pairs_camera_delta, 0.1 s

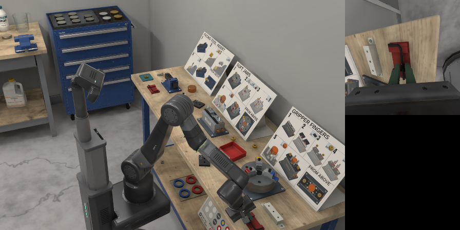R 318 437 1594, 46 62 64, -82 58 2, 12. Base. Camera 2168, 1 -83 -56

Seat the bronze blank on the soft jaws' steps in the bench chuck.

position x=+0 y=+0 z=+1 rotation rx=+0.1 ry=+0.4 rz=+0.3 grip=-12 | base forward=+0 left=+0 turn_left=+0.0
